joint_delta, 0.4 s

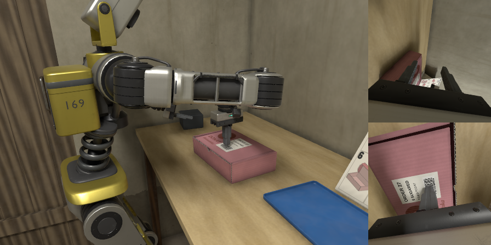R joints 83 24 -95 97 -97 83 -14, 424 -56 95, 0 0 -100, -100 3 0, 0. L joints 81 77 -124 135 -42 -38 -158, 421 193 160, 86 -44 -28, 24 -13 96, 60. Torso joints 426. Base. Camera -119 -773 477, 43 84 -32, 88 -47 -5

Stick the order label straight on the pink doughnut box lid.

R484497490497486487503500 L500499500498500501501500 B500500500
